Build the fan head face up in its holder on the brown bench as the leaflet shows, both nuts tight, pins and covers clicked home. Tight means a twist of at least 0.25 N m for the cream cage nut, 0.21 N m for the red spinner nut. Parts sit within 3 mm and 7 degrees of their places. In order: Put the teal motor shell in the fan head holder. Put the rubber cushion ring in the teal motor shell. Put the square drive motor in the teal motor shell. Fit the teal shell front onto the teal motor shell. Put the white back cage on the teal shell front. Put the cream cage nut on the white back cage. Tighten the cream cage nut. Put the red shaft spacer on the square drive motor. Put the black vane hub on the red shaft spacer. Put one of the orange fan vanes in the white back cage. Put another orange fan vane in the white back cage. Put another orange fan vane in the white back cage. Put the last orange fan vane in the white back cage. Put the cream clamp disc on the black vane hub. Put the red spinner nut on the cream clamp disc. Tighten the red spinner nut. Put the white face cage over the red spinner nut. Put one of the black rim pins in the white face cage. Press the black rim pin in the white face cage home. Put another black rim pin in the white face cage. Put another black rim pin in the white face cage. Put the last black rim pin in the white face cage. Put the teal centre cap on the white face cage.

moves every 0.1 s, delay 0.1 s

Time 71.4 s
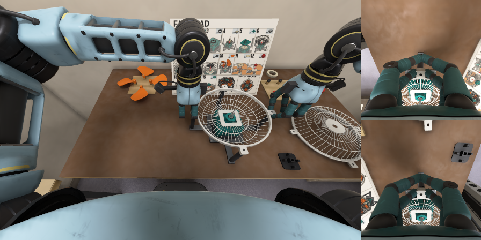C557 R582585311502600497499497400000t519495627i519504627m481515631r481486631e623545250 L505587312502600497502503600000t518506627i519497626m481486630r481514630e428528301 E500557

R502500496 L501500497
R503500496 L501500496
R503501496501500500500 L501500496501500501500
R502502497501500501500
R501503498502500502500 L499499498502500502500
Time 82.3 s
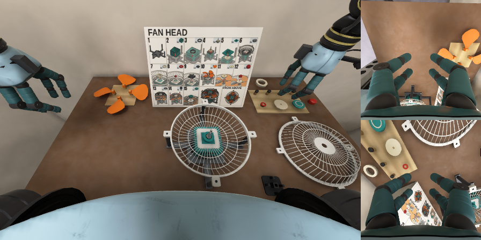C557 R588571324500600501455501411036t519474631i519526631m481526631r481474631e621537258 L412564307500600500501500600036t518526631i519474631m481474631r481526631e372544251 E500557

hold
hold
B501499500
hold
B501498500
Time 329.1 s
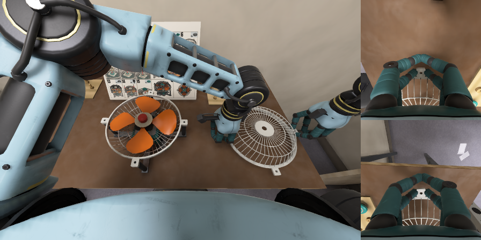C557 R610601301500600500504500400000t519498630i519506630m481515630r481486630e624561227 L533601298500600500495500600000t519505627i519496626m481486630r481515630e460521296 E500557

hold
hold
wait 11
R487489499 L487489500500501499500
R474478499 L473478501
R459465499500501500500 L459465502
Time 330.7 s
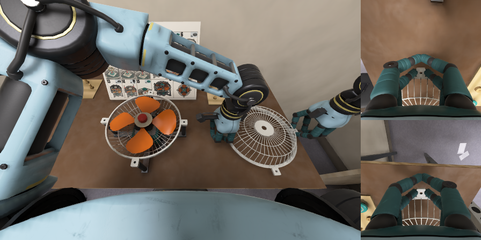C557 R608600301500600500504500400000t519498630i519506630m481515630r481486630e623561228 L531599298500600500496500600000t519505627i519496626m481486630r481515630e459521296 E500557

R451458498 L450459503500501500500
R447456498500502500500 L447456503500502501500
R445457498 L445457503
R442461499499502500500 L442461503499502501500
R439466498499502501500 L438467503499502501500
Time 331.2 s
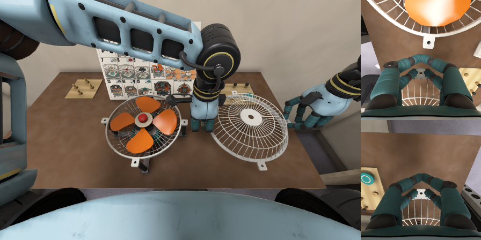C557 R588583301501600501502501400000t519498630i519506630m481515630r481486630e625553238 L511583300501600500498500600000t519505627i519496626m481486630r481515630e438512294 E500557

R434475499e490459540 L434476503
R432483499500502501500 L432484503500502501500
R431491499 L431491503
R430496498 L430496503
R429499499500501501500 L429499503499501501500e441520469
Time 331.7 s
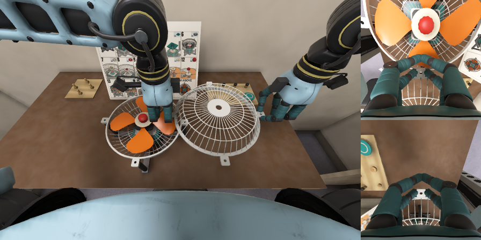C557 R563574301502600500499500400000t519498630i519506630m481515630r481486630e621536255 L486574301501600500500500600000t519505627i519496626m481486630r481515630e411512287 E500557

R429500499500502502500 L429500503499502501500e444523465
R429500499 L429499503
R429499498500502502500e450467540 L429500503
R429499498e445470538 L430500503500501501500
R431500499e442475534 L431501503
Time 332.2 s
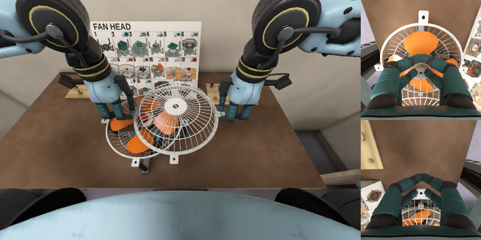C557 R534574302502600500497500400000t519498630i519506630m481515630r481486630e605520274 L457574304502600500502500600000t519505627i519496626m481486630r481515630e387523272 E500557

R436504499500501502500e445483529 L436504502500502502500
R445510499 L446510502
R464519499 L465519501
R482525499 L482524500
R495521499 L495520499
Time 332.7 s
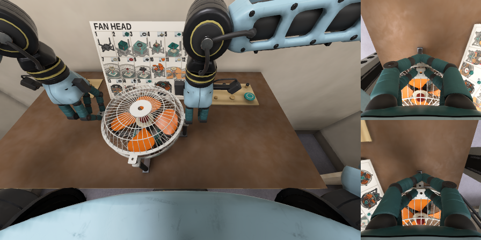C557 R509578302502600499496499400000t519498630i519506630m481515630r481486630e583512287 L432578305501600499504500600000t519505627i519496626m481486630r481515630e375537257 E500557

hold
hold
hold
hold
hold
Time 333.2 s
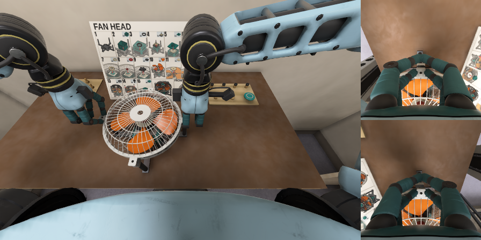C557 R507582302500600500496500400000t519498630i519506630m481515630r481486630e581514288 L431582305500600499504501600000t519505627i519496626m481486630r481515630e374540256 E500557

hold
R502500500 L502499499
R503500500 L503499499
hold
hold
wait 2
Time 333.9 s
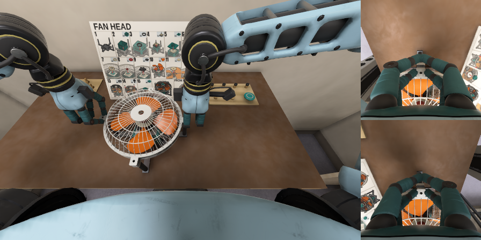C557 R508582302500600500496500400000t519498630i519506630m481515630r481486630e582514288 L431582305500600500504500600000t519505627i519496626m481486630r481515630e374540256 E500557

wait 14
R502500500 L502500499
R502502501 L502501499500499500500
R502503501 L502502499
R501504500 L501503499
R501503499 L501503499
R501503499 L501503499
L501502499
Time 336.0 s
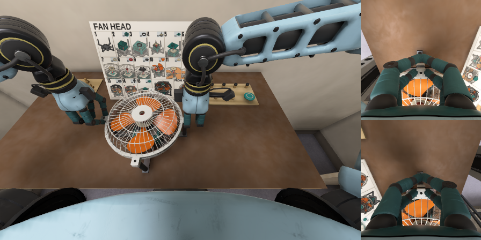C557 R508584302500600500496500400000t519498630i519506630m481515630r481486630e582515289 L431584305500600499503501600000t519505627i519496626m481486630r481515630e374540256 E500557

R501501499
R501501499 L501500499
hold
hold
hold
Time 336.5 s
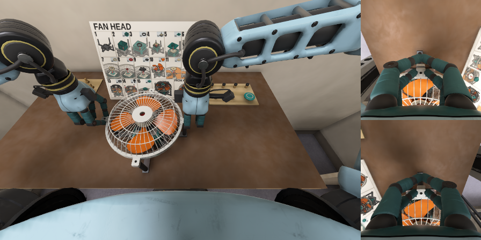C557 R508584303500600500496500400000t519498630i519506630m481515630r481486630e582515289 L431584305500600499503501600000t519505627i519496626m481486630r481515630e374540256 E500557

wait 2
R501499500500499500500 L501499498
R501499501500498500500 L501499497500499500500
R501499502 L501499496500498500500
R501499503500497500500 L501499496500497500500
hold
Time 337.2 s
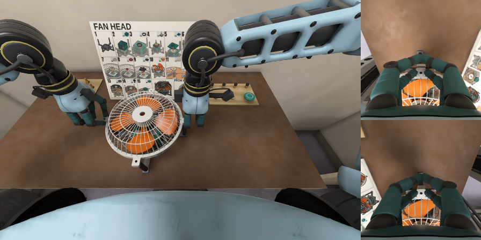C557 R508584303500600499498500400000t519498630i519506630m481515630r481486630e582515289 L431584305500600499502501600000t519505627i519496626m481486630r481515630e374540256 E500557

hold
R501500499
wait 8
Rt500525482i500462468m500461473r500539472 Lt500482488i500528478m500540471r500460471
Rt500510493i500479486m500475488r500525488 Lt500493497i500514493m500525487r500474487
Rt500493500i500501499m500494499r500506499 Lt500506503i500495503m500506499r500494499
Rt500488501i500509501m500500501r500499501 Lt500509504i500489505m500499501r500500501
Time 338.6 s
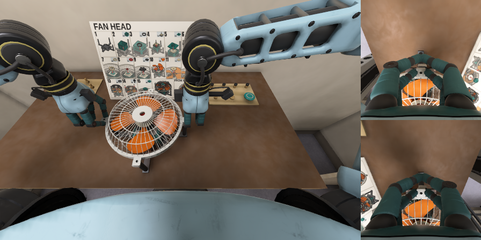C557 R508584304500600499500499400000t519497630i519506630m481515630r481486630e582515289 L431584304500600499500501600000t519506627i519496626m481486630r481515630e374541256 E500557

hold
Rt500494501i500507501m500498500r500501500 Lt500506502r500499500
Rt500496501i500506501m500500501r500499500 Lt500504501i500494501m500499500r500501500
R501499499i500503500 L501499499t500502500i500497500m500500499r500499499
R501498499t500495500i500505500m500503500r500497499 L501498499t500504500i500495500m500497499r500503499
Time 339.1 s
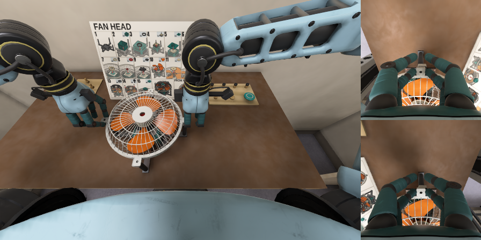C557 R508584304500600499500499400013t519485631i519515631m481517631r481483631e582515289 L431584304500600499500501600014t519515631i519485631m481483632r481517632e374541256 E500557

Rt500499500i500501500m500501500r500500499 Lt500501500i500499500m500500499r500500499
R501497499t500494500i500506500m500507499r500495500 L501497499t500506500i500494500m500495500r500506500
R501497499t500498500i500502500m500502499r500499500 L501496499t500502500i500498500m500499500r500502500
R501496499t500493500i500508500m500507499r500493500 L501495499t500507500i500492500m500493500r500507500
R501495499t500495500m500505500r500494500 L501495499
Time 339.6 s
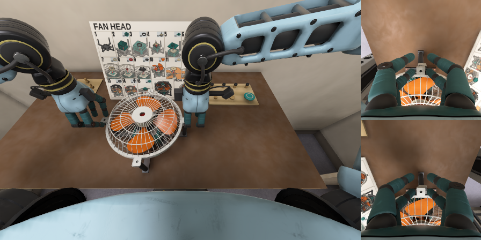C557 R508583304501600499500499400025t519479631i519520631m481521631r481480631e582515289 L431583304500600499500501600025t519521631i519480631m481480631r481521631e374540256 E500557

R501495499 L501495499i500495500
Lt500502500
hold
hold
hold
hold
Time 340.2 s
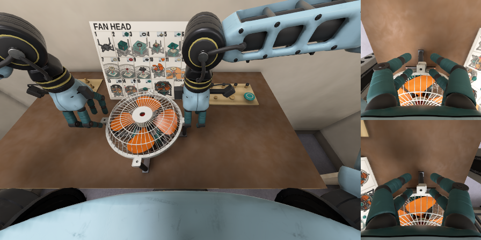C557 R508582304500600499500499400036t519474631i519526631m481526631r481474631e582515289 L431582304500600499500501600036t519526631i519474631m481474631r481526631e374540256 E500557

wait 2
R501502497501502500500t500499500i500501500m500501500r500499500 L499502501501502500500t500501500i500499500m500499500r500502500
R500504495501504501500 L497504502501504501500
R500507495t500499500 L497507502r500501500
R500508497t500501500i500499500m500499500r500501500 L499508501t500497500i500503500m500503500r500496500
R501507499t500508498i500489497m500489497r500511497 L500507500t500493498i500511497m500510498r500490498
R501505499t500503500i500496500m500497500r500504500 L501504499t500497500i500503500m500503500r500497500
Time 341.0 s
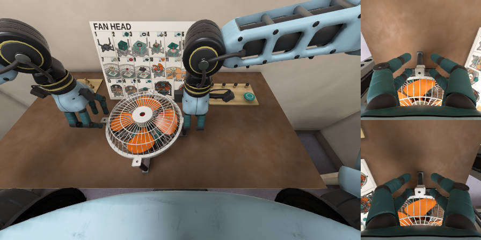C557 R508584303500600500496500400036t519474631i519526631m481526631r481474631e582515289 L430584305500600500504500600035t519525631i519474631m481475631r481525631e374541256 E500557

Rt500509498i500487497m500487497r500513497 Lt500491498i500513496m500513497r500488497
Rt500499501i500502501m500502501r500498501 Lt500501501i500497501m500498501r500502501
Rr500497501 Li500497501
Rt500498501i500503501m500503501r500497501 Lt500502501i500497501m500498501r500503501
Rt500504499i500494499m500494499r500506499 Lt500496499i500506499m500506499r500494499
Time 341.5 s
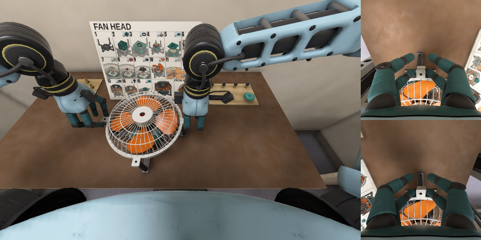C557 R508585303500600500496500400027t519478631i519521630m481521630r481479630e582515289 L430585305500600500504500600027t519522631i519479631m481479631r481521631e374541256 E500557

Rt500502500i500498501m500498501r500502501 Lt500498500i500502500m500501500r500498500
Rt500507498i500490497m500490497r500510497 Lt500493498i500510497m500510497r500490497
Rt500514495i500481492m500481492r500519492 Lt500488496i500518493m500518493r500482493
Rt500521491i500471485m500470485r500530485 Lt500481492i500528486m500529486r500471486
Rt500516493i500477488m500475487r500525487 Lt500483492i500525486m500527485r500473485
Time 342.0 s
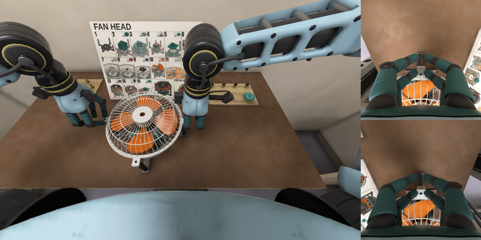C557 R508585303500600500496500400001t519490628i519507626m481513628r481487628e582515289 L430585305500600500504500600003t519511628i519492627m481488629r481513628e374541256 E500557

Rt500491504i500513506m500506503r500495503 Lt500508504i500487506m500495503r500505503
Rt500490505m500506503r500494503 L501503500500500500500m500490504r500509504
Rm500507504r500494503 L500503500m500487505
Rt500493501i500511503m500506502r500495501 Lt500507501i500489503m500486504r500513504
Rt500496500 Lt500504501m500484505r500515505
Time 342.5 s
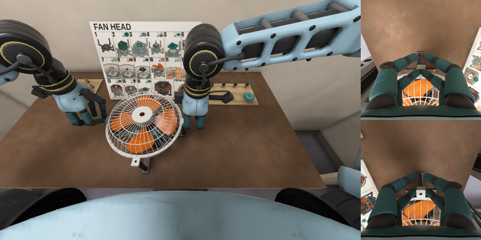C557 R508585303499600500496500400013t519484631i519513630m481517631r481483631e582516290 L430584306500600500504500600013t519515631i519487630m481491628r481509628e373541256 E500557

Rr500498500 Lm500483505r500517505
Lm500482505r500513503
R500498499t500497500i500504500m500503500r500497500 L500503498t500503500i500496500m500478505r500504500
R500497499 L500502498m500476505r500499499
R500495499t500494500i500506500m500505500r500494500 L500500498t500505500i500495500m500472504r500500499
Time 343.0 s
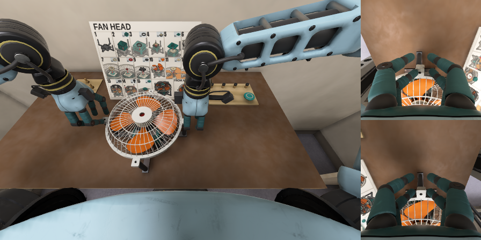C557 R508585303500600500496500400025t519479631i519521631m481521631r481479631e582515289 L430584306500600500504500600025t519521631i519479631m481481631r481526632e373541255 E500557

R501493499m500504500 L501495499t500505500i500495500m500493500r500501499
R501492499 L502492499m500505498
L502493499m500509499
R501497499 Lm500507499
L500498499
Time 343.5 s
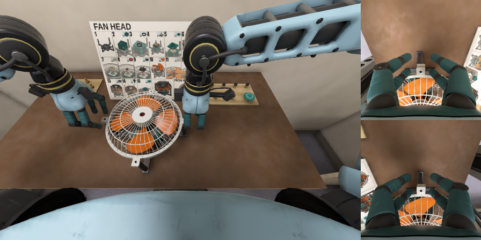C557 R508583303500600500496500400036t519474631i519526631m481525632r481474631e582515289 L430583305500600500504500600036t519526631i519474631m481471632r481526631e374541256 E500557

hold
hold
Lm500501500
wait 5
R507500499t500502500i500496499m500495499r500505499
R513500498t500509498i500485496m500484495r500515496
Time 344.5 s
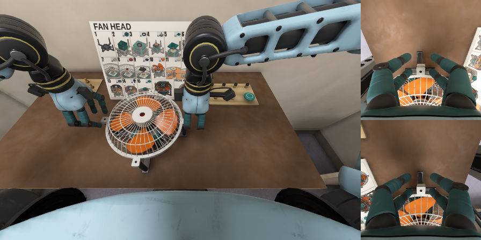C557 R508583302500600500496500400036t519474631i519526631m481525632r481474631e583515289 L430583305500600500504500600036t519526631i519474631m481474631r481526631e374541256 E500557

R517502498t500510500i500490500m500489500r500511500
R517503498t500504501i500497501m500496501r500504501
R512505499t500502501i500499502m500499502r500501502
R507506499t500504501i500497501m500497501r500503501
R501505499t500505500m500495500r500505500
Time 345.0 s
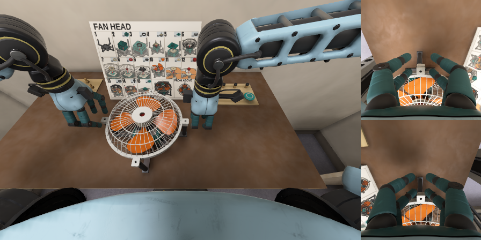C557 R514584302499600500496500400019t519482631i519517631m481516631r481484631e588516287 L430583305500600500504500600036t519526631i519474631m481474631r481526631e374541256 E500557

R497503499t500505500i500495500m500495500r500506500
R496501499t500504499m500497499r500503499
R496500499t500509496i500487494m500487494r500513494
R497500499t500503500i500497500m500499500r500501500
R498500499t500506498i500490496m500490496r500510496
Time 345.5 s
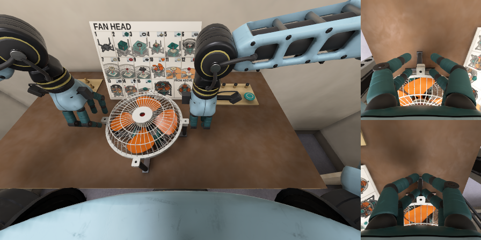C557 R513585302500600500496500400004t519490630i519510630m481509630r481491630e587516287 L430583305500600500504500600036t519526631i519474631m481474631r481526631e374541256 E500557

R499500499t500510495i500484491m500482490r500518490
Rt500497501i500503501m500502501r500498501
R502499499i500506503m500505502r500495502
R504497499t500492502i500511503m500509502r500491502
R504493499t500484501i500519502m500518501r500482501
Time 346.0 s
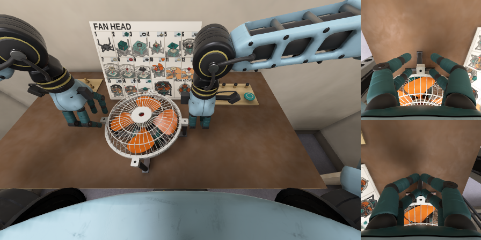C557 R512585302500600500496500400000t519491630i519507629m481507630r481492630e586516288 L430583305500600500504500600036t519526631i519474631m481474631r481526631e374541256 E500557

R503491499m500517501
R501492499t500489500i500512500
Rm500506500
hold
hold
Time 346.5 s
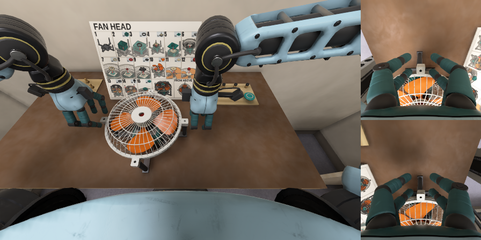C557 R513583302500600500496500400035t519474631i519526631m481526631r481475631e587516287 L430583305500600500504500600036t519526631i519474631m481474631r481526631e374541256 E500557

Rr500499500
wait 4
R512499511 L495486499
R523499523t500501500i500499500m500498500r500502500e515506494 L487472500
R535500537m500499500r500501500e522510492 L473460501
R542500544 L462458502
R546501549t500504499i500494498m500493498r500506498 L457462502
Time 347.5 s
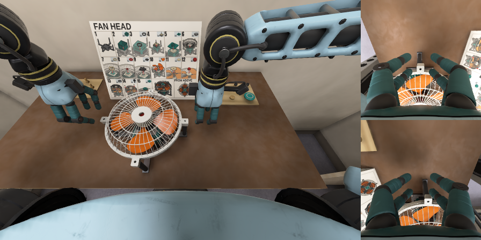C557 R517582307499600500496500400035t519474631i519526631m481525631r481475631e591517285 L428577306500600501504499600036t519526631i519474631m481474631r481526631e373541254 E500557

R547501551t500501500i500499500m500499500r500501500 L459470501
R547502551501499499500t500504499i500494499m500494499r500506499 L472481500
R548502551t500500501i500501501m500500501r500499501 L486491499499500501500
R548503551501499499500m500501501 L496497499
R548504551
